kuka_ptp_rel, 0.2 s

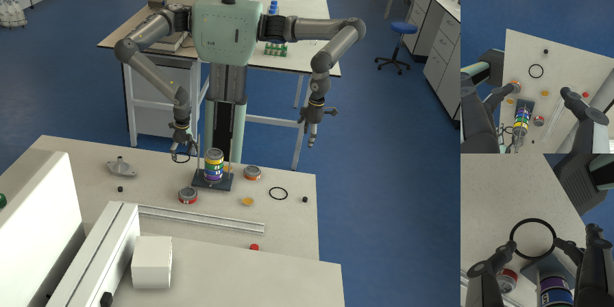R joints 82 25 -121 105 -59 -15 21, 418 -114 81, -1 0 -100, -83 55 1, 61, tips 0 -45 145, 23 84 143, 0 35 146, -23 77 145. L joints 125 64 -132 103 -77 12 -44, 485 428 313, -1 -1 -100, 98 18 -1, 79, tips 0 49 145, 23 -102 129, 0 -48 147, -23 -100 131. Torso joints 884. Base. Camera 1869 276 1162, -81 -9 -58, -16 98 7

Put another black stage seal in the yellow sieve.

R: PTP_REL {A1 3.91, A2 0.24, A3 1.63, A4 3.50, A5 -2.99, A6 2.55, A7 3.28}
R: GRIP(46.5)
R: SET_index({index_x 0.0, index_y 1.1, index_z -1.7})
L: PTP_REL {A1 -0.12, A2 0.01, A3 -0.03, A4 0.01, A5 0.13, A6 -0.09, A7 0.02}
L: GRIP(79.6)
SET_torso({t1 1.1})
